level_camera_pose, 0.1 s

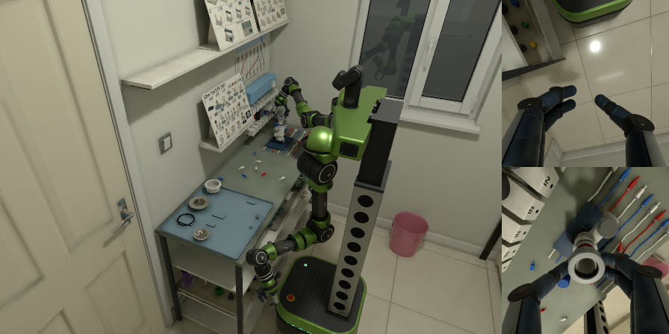R 206 990 2099, 3 100 1, 95 -3 31, 44, tips 0 -31 145, 12 30 146, -12 30 147. L 74 1305 880, 0 100 0, 68 0 -73, 26, tips 0 22 146, 12 -21 146, -12 -21 146. Base. Camera 1980, 0 56 83, 100 0 0
R552747775503600501595497531044t500500500i500500500m500500500 L519826470500600500568500427026t500500500i500500500m500500500 B500500500

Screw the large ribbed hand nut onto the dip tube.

R551749775503600501595497531029t500510498i500491498m500491498
